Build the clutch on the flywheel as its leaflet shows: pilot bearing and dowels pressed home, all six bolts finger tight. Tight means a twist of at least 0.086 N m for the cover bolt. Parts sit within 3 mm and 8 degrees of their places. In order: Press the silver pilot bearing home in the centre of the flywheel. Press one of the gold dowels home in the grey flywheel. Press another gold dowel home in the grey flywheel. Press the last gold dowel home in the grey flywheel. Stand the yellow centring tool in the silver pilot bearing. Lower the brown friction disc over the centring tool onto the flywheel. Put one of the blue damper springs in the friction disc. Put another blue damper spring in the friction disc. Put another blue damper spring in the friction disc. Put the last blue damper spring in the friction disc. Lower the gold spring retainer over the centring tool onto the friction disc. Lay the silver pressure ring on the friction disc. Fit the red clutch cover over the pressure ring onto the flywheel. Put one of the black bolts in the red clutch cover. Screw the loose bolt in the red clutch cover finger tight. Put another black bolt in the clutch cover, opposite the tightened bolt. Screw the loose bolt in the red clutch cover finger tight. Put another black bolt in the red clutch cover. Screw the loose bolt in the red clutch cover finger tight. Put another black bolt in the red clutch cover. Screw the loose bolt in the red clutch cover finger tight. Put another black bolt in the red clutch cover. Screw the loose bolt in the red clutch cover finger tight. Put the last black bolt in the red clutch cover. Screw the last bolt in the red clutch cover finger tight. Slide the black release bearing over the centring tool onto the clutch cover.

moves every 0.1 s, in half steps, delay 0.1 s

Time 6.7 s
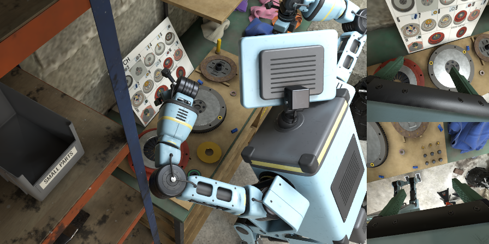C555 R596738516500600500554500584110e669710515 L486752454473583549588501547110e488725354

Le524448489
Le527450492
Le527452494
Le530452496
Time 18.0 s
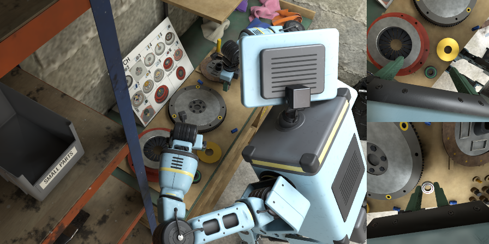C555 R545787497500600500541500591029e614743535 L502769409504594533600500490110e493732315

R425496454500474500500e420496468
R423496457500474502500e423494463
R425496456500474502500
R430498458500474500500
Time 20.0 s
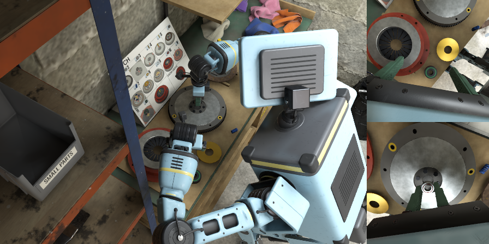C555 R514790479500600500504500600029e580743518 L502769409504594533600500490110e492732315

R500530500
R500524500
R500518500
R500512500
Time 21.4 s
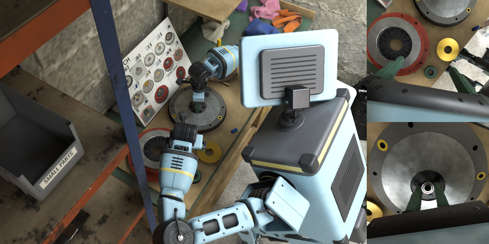C555 R514798479500600500504500600029e580747519 L502769408504594533600500490110e492732315

hold
hold
R498506502
R498502502
hold
R499502504
hold
R498504502
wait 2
R498504502500500500515
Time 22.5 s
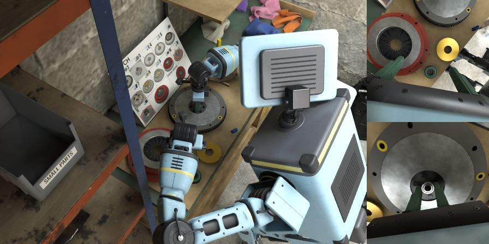C555 R514798479500600500504500600029e580748519 L502769408504594533600500490110e492732315

R498504502500500500507
hold
hold
hold
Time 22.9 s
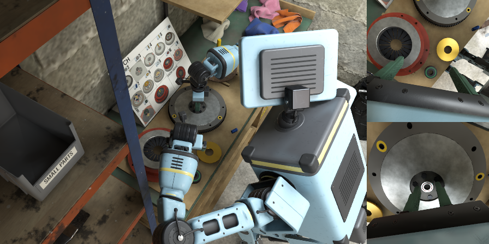C555 R514798479500600500504500600036e580748519 L502769409504594533600500490110e493732315

hold
R500500498500500500494
R500496498500500500464e500490498
hold
hold
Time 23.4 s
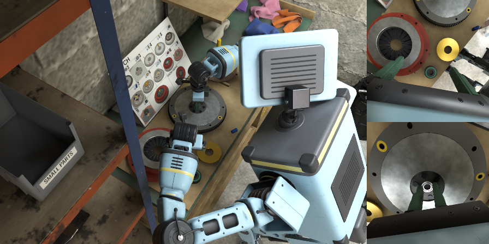C555 R514798479500600500504500600015e580747519 L502769409504594533600500490110e493732315

hold
hold
R500502500
R500504500
R500506502
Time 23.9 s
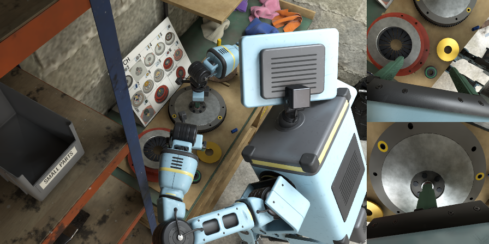C555 R514798479500600500504500600000e580746519 L502769409504594533600500490110e493732315

R500508502
R502508500
R502508500
R502510500
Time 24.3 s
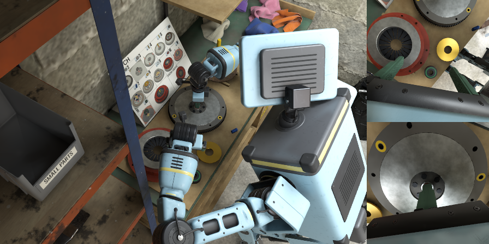C555 R514799479499600500504500600000e580747519 L502769409504594533600500490110e493732315

R500512500
R500516500
R500518500
R500522500
R500524500
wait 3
R500526500
R500528500
R500532500
hold
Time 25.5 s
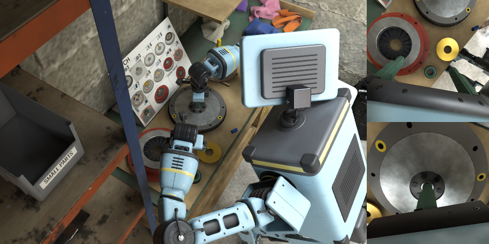C555 R514799479499600500504500600000e580747519 L503769408504594533600500490110e493732315

R500534500
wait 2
R500522500
R500510500
R498496500
R498478500500500500514
R500454502500500500507
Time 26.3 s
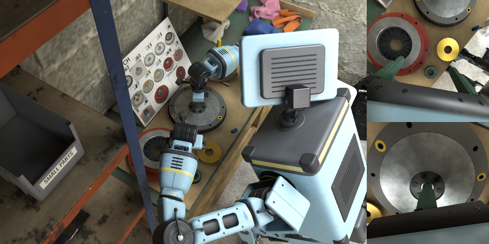C555 R514799479500600500504500600000e580747519 L502769408504594533600500490110e493732315

R507440505500502500509
R529446522500508500500
R552460542500512500500
R567480555500516500500
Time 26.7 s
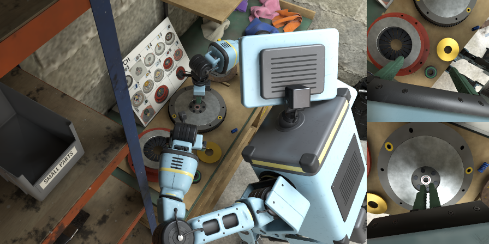C555 R518787482500600500508500600008e586742522 L502769408504594533600500490110e493732315

R572496559500518500504e575496546
R572500560500518500500e583498544
R572500562500518500500e584502540
R572500562500518498500
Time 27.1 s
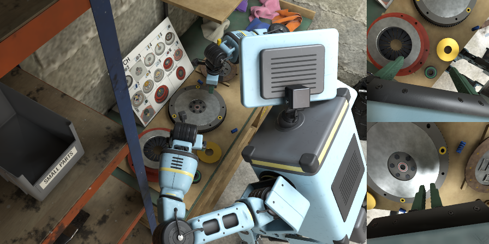C555 R531786493499600500519500598012e599741530 L502769409504594533600500490110e493732315

R572498560500518498505
R574502560500518498500
R572500559500518500500
R576502560500518500500
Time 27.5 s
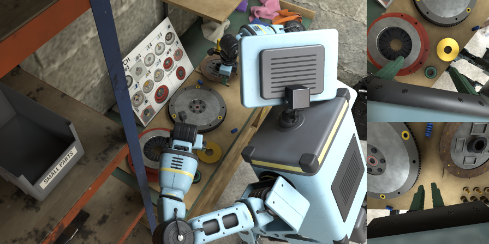C555 R547785506500600500532500595017e617743536 L502769409504594533600500490110e493732315

R576502560500518500505e590510508
R574502560500518498500e586506502
R570502561500518498500
R563508554500516500500
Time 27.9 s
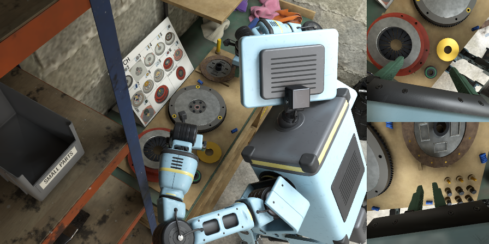C555 R563786519499600500545500589022e637746538 L502769409504594533600500490110e493732315

R550518545500512500500
R532534528502508498500
R515544513502504498505
R505540505500502500500
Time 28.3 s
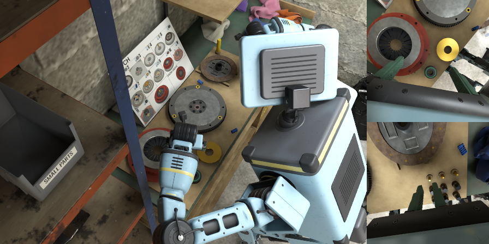C555 R574790528500600500553500585022e650749537 L502769409504594533600500490110e493732315

R502528500500500500497
R502514500
R500504500
hold
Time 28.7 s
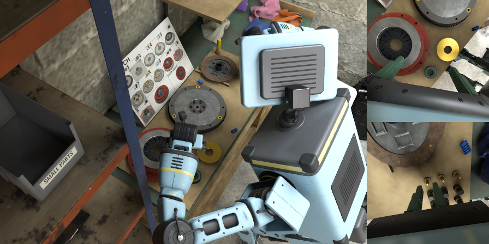C555 R575796529500600500553500585024e651751536 L502769409504594533600500490110e493732315

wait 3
R500504500500500500503
R500510500500500500497
R500516500
R500518500500500500493
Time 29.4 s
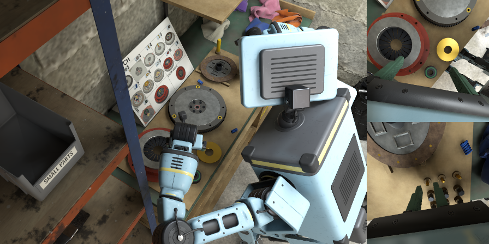C555 R575797529500600500553500585026e651751536 L502769408504594533600500490110e493732315

R498518498
R498518498
R500516498
R500512500
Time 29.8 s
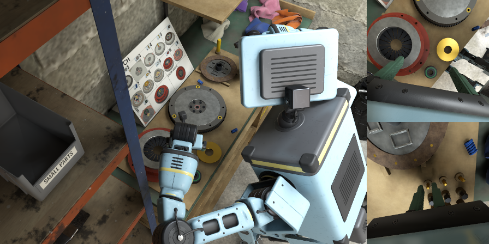C555 R575801529500600500553500585019e651752536 L502769409504594533600500490110e493732315

hold
R500502500500500500503
R500500500500500500481
hold
